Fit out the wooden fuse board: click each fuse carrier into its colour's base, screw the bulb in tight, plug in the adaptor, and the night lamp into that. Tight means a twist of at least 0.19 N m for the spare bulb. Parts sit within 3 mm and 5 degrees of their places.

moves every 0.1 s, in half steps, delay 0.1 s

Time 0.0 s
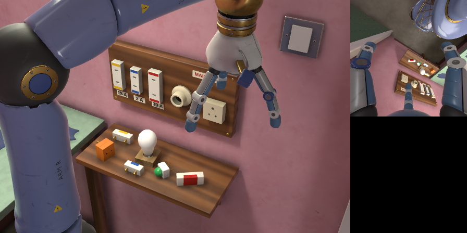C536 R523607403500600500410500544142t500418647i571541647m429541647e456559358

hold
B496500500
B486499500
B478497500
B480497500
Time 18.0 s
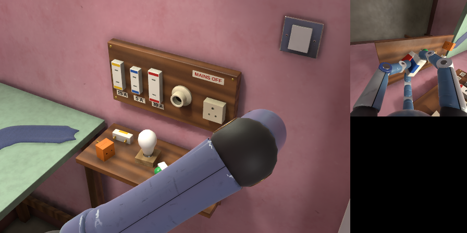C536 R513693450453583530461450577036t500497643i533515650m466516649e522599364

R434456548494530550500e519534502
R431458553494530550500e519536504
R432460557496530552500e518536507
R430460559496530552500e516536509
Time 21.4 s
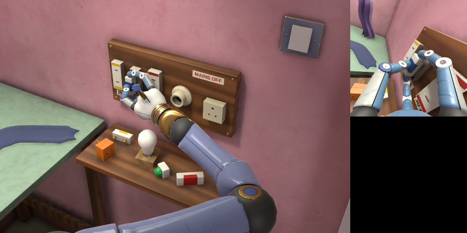C536 R466662504440499580580500560034t500497644i532512649m465513649e531647379

Rt500501500
R503500504t500502500
hold
Rt500502499
Rt500502499
Rt500501500
R504500507
R506500509
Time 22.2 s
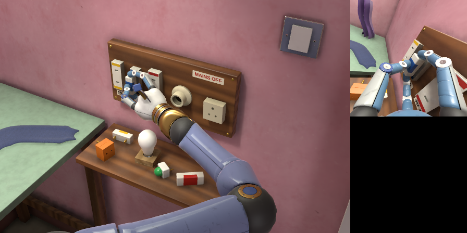C536 R466662504440499580580500560034t500497644i532512649m465513649e531647379

R509500513
R509500516
R512500520t500502498
R513500522t500504496
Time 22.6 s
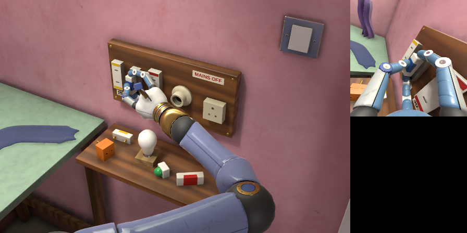C536 R466661506439499579579500561035t500495646i532511649m465511649e531646380

R512500520t500507494m513504499
R512500518t500511493
Rt500514492
hold
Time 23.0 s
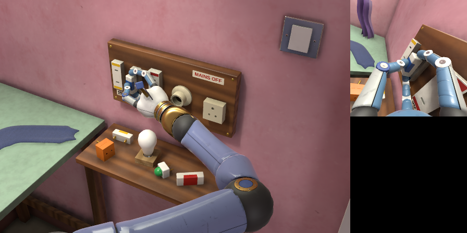C536 R467661507439499579579500561037t500492645i532511649m465511649e530645382

R509500513
R506500509
R503500504
R499500496
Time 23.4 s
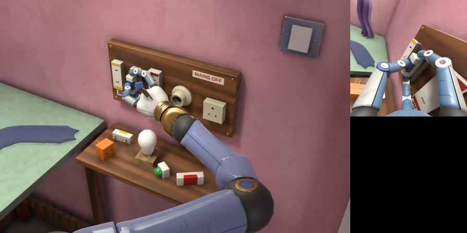C536 R467662506439499579579500561036t500494644i532512649m465512649e530645381

R498500492
R498498490i489499498m513500498
R496498493i489496498m513498498
R496500493m514496497
